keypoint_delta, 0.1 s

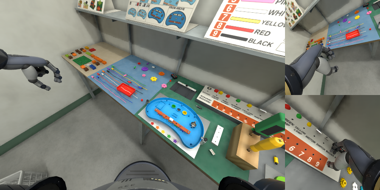R 715 450 162, 0 100 2, 61 -2 79, 34, tips 15 23 125, 23 72 125, 6 71 125, -10 40 66, -21 39 60. L -361 263 293, 0 100 0, -25 0 -97, 31, tips 15 -23 125, 24 -69 126, 6 -70 126, -10 -41 65, -22 -39 59. Base. Head 0 49. Camera 532, 0 75 66, 100 0 0

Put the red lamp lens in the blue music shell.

R540503461497499497503499504t500500500i500500500m500500500r500500500l499500499 L500500500501501504499501496t500500500m500500500r500500499l500500500 B500500500 E500499
